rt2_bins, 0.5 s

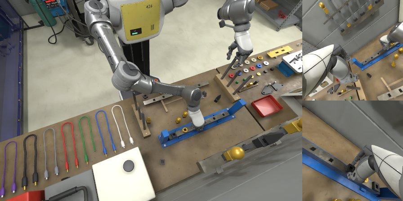R 712 98 872, 0 0 -100, 100 -1 0, 13, tips 15 31 134, 16 71 135, 7 48 68, -11 46 61. L 541 334 1147, 0 0 -100, -100 0 0, 24, tips 14 -22 134, 16 -79 135, 7 -47 80, -11 -44 71. Base. Camera 881 -251 1727, -44 18 -88, 38 93 0

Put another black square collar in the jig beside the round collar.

0 128 130 123 129 126 126 255 128 128 128 128 128 128 128 128 128 128 128 128 128 128 128 128 128 128 195 128 128 128 128 128 128 128 128 128 128 128 128 128 128 128
